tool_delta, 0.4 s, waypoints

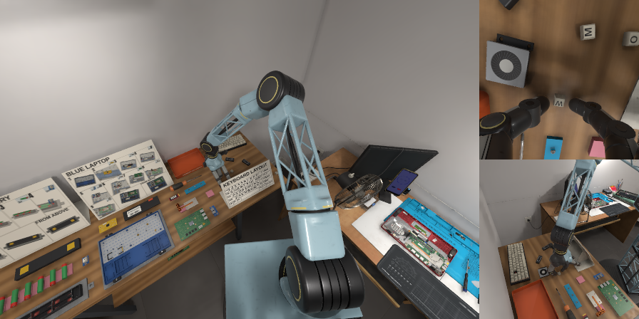R -150 926 647, 0 100 -1, 62 -1 -78, 27, tips 0 -26 176, 30 125 157, 0 24 178, -30 125 157. Camera 956, 0 77 64, 100 0 0

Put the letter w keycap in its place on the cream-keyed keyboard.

R500500507500500500501t500501500i500501500m500499500r500501500
